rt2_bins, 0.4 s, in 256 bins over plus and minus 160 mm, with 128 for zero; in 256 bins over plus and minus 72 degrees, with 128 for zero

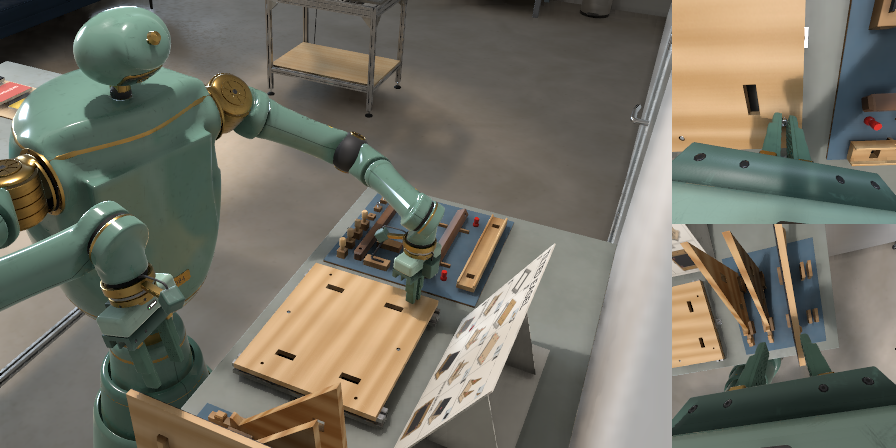R 472 -279 315, 26 5 -97, 27 -96 2, 45. L 495 353 50, 0 0 -100, 3 100 0, 9. Base. Camera 1084 -680 1037, -51 65 -56, 78 63 2

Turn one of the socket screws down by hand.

0 128 128 128 128 128 128 151 128 128 128 128 128 82 240 128 128 128
